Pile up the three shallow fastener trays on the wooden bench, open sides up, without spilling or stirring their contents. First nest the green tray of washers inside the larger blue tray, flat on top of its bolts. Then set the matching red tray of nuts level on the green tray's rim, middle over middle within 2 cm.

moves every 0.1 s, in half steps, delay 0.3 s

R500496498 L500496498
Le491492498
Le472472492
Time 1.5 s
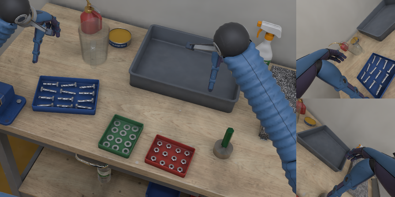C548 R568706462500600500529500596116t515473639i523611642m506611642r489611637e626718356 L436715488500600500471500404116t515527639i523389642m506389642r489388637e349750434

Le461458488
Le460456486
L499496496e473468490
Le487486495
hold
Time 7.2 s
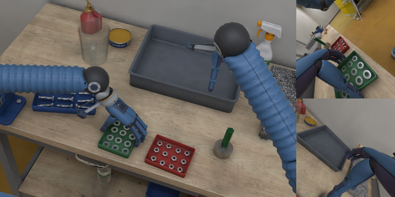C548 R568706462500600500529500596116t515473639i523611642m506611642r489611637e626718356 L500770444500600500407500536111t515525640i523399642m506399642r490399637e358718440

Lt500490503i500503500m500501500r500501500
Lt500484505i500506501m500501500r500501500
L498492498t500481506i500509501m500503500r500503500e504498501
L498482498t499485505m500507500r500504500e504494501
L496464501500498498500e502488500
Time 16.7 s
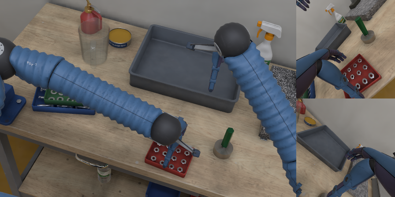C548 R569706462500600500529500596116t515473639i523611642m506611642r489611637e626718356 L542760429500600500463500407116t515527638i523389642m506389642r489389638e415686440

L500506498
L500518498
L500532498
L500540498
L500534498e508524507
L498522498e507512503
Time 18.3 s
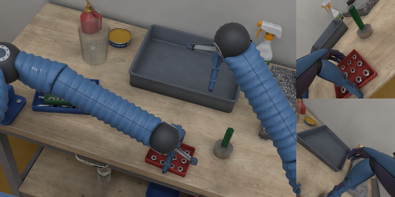C548 R569706462500600500529500596116t515473639i523611642m506611642r489611637e626718356 L542770428500600500463500407113t515521640i523393642m506393642r489393638e417691442

Lt500477506i500509501m500505500r500502500
L498498500i500510501m500507500
Lt500482504i500511501r501505501
hold
hold
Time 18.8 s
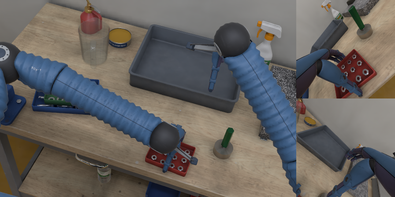C548 R568706462500600500529500596116t515473639i523611642m506611642r489611637e626718356 L542770428500600499463499407108t515516643i523393642m506393642r489393637e417691442

L498486498
L498472498
L496448499
L490428502
L474418514500496500500e472466492
L452424525500492500500e453466492
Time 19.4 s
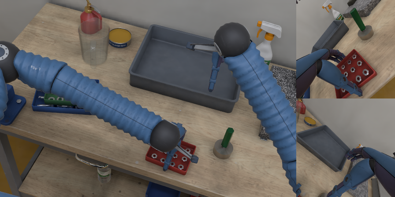C548 R569706462500600500529500596116t515473639i523611642m506611642r489611637e626718356 L542767429500600500463500407108t515516643i523393642m506393642r490393637e417690442

L431442538500490500500e432480497
L415464550500490500500e414496501
L406482556500490500500e410504500
L404494556500490500500t500484504i499511502r500504501e407510498
L405496554500490500500e413512495
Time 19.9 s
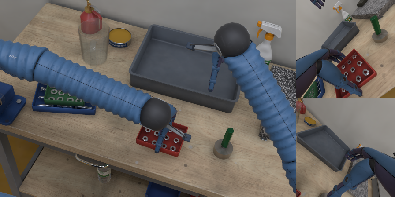C548 R568706462500600500529500596116t515473639i523611642m506611642r489611637e626718357 L531750435500600500468500405108t515516643i523393642m506393642r490393637e405682440

L405494554500488500500e412516493
L405494552500488502500e412518491
L403494552500490502500e415516486
L405494554500490500500e416518484
L405494554500488500500e418518481
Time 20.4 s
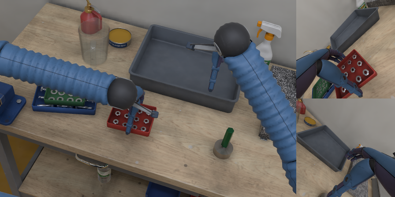C548 R568706462500600500529500596116t515473639i523611642m506611642r489611637e626718356 L509749449501600500477500403109t515517642i523394642m506393642r489393638e380683438

L406494556500488500500e421518479
L406494556500490502500e425520478
L406494556500490502500e429522477
L406494556502488500500e433520474
L406498556502488500500e435522474
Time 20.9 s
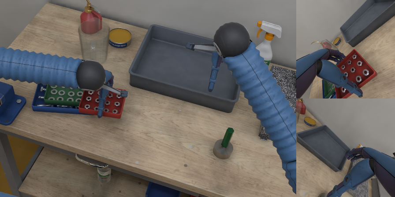C548 R568706462500600500529500596116t515473639i523611642m506611642r489611637e626718356 L482749466501600499488499401109t515517642i523394642m506393642r489394638e357687433

L407504551500490502500e441522474
L418508545500494502500e450526478
L434516535500496500500e459526482
L460518523
L480514511
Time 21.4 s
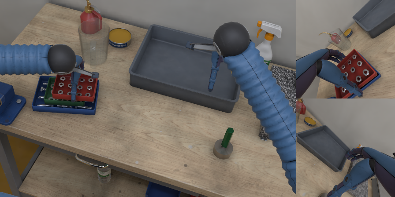C548 R568706462500600500529500596116t515473639i523611642m506611642r489611637e626718356 L460749479500600500497500400109t515517642i523394642m506393642r489394638e337692426

L496508501
hold
hold
L500494498
L500496498
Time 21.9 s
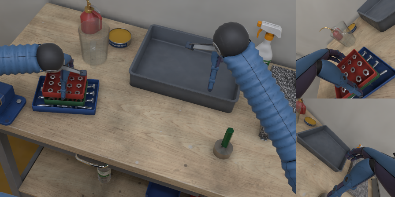C548 R568706462500600500529500596116t515473639i523611642m506611642r489611637e626718356 L450754485500600500498500400109t515517642i523394642m506393642r489394638e330696423

L500502500
L500508502
L498512502
L500512500
L500510498
L500506498
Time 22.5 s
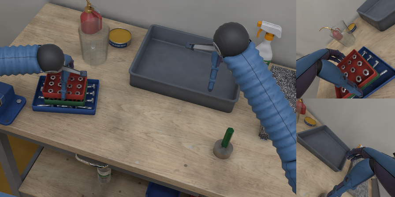C548 R568706462500600500529500596116t515473639i523611642m506611642r489611637e626718356 L450755486500600500498500400109t515517642i523394642m506393642r489394638e330697423

hold
hold
hold
Lt500492502i500505501m500503500r500502500
Lt500499500i500500501m500500501r500500501
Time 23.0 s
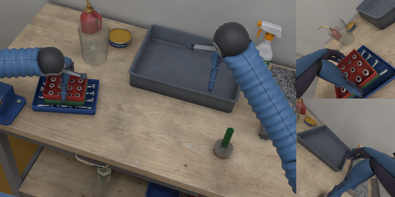C548 R568706462500600500529500596116t515473639i523611642m506611642r489611637e626718356 L449758486500600500498500400109t515517642i523394642m506393642r489394638e330699423

L502496498t500500499i500499500m500499500r500499500
L502492498t500502498i500499500m500499500r500499500
L502482498t500502498i500499500m500499500r500499500
L499470496i500499500m500498500r500498500
L499450496t500504499i500498500m500497500r500497500e505476497
L501430496t500506500i500498500
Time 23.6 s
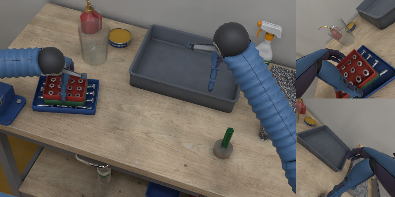C548 R568706462500600500529500596116t515473639i523611642m506611642r489611637e626718356 L450758486500600500498500400110t515518641i523392643m506392642r489393638e331699423

L501414485t500507499r500498500
L500410473t500505499
L500416461e500470490
L498432455e499468488
L500450463e501482494
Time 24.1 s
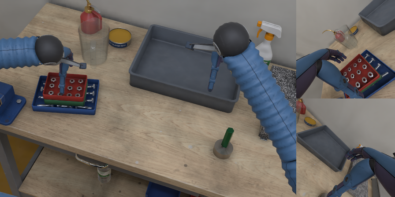C548 R568706462500600500529500596116t515473639i523611642m506611642r489611637e626718356 L449745485500600500498500400116t515525639i523390643m506389642r489389638e330693422

L499468476e502492498
L499486488
hold
hold
hold
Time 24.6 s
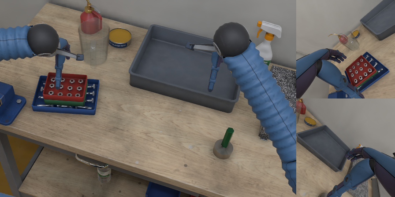C548 R568706462500600500529500596116t515473639i523611642m506611642r489611637e626718356 L449729476501600500498500400116t515528638i523389643m506389642r489389638e329687418

hold
L502496498
L503496495
L503496495
hold
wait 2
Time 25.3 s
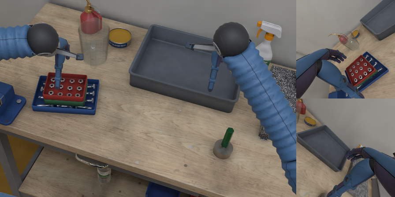C548 R568706462500600500529500596116t515473639i523611642m506611642r489611637e626718356 L449729476500600500498500400116t515528638i523389643m506389642r489389638e329686418

hold
hold
hold
hold
hold
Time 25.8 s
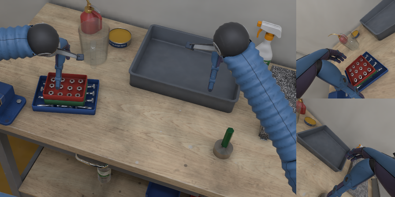C548 R568706462500600500529500596116t515473639i523611642m506611642r489611637e626718356 L450729476500600500498500400116t515528638i523389643m506389642r489389638e329686418

hold
hold
hold
hold
hold
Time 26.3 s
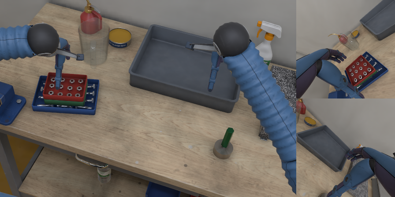C548 R568706462500600500529500596116t515473639i523611642m506611642r489611637e626718356 L450729476500600500498500400116t515528638i523389643m506389642r489389638e329686418

done
